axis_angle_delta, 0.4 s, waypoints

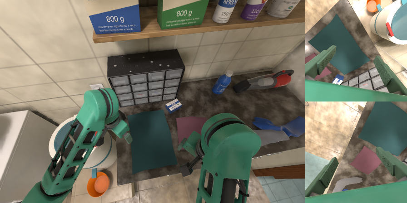R 402 -27 265, 0 0 -100, 0 100 0, 104. L 302 266 216, 0 0 -100, 0 100 0, 104. Base. Camera 253 44 754, 41 34 -85, 64 -77 0

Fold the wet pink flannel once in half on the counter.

right position: 0.0 0.1 0.0; rotation: 0.86 -0.50 -0.11 0.2
left position: 0.0 0.1 0.0; rotation: 0.79 0.61 -0.07 0.2
base: 9.0 -8.0 12.5
